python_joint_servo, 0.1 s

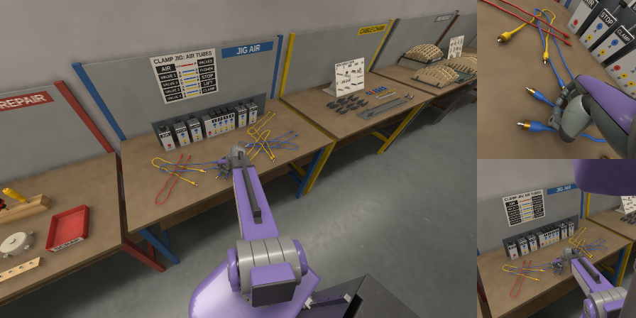R joints 33 74 79 28 -56 -53, 583 -255 -3, -12 5 -99, 98 16 -11, 0, tips 18 39 103, 20 54 104, 7 33 71, -8 28 64, -17 31 56. Torso joints 708. Base. Camera 16 118 838, 51 -45 -73, -66 -75 0
arm.servo_j([0.584, 1.297, 0.079, 0.487, -0.975, -0.927])
arm.gripper.move(0.000)
arm.move_thumb(0.018, 0.039, 0.103)
arm.move_index(0.020, 0.054, 0.104)
arm.move_middle(0.007, 0.033, 0.071)
arm.move_ring(-0.008, 0.028, 0.064)
arm.move_little(-0.017, 0.031, 0.056)
torso.move(0.708)
base.move(0.000, 0.000, 0.000)

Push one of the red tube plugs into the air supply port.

arm.servo_j([0.583, 1.299, 0.078, 0.486, -0.976, -0.925])
arm.move_thumb(0.018, 0.029, 0.104)
arm.move_index(0.018, 0.065, 0.105)
arm.move_middle(0.007, 0.036, 0.081)
arm.move_ring(-0.009, 0.030, 0.073)
arm.move_little(-0.017, 0.031, 0.064)
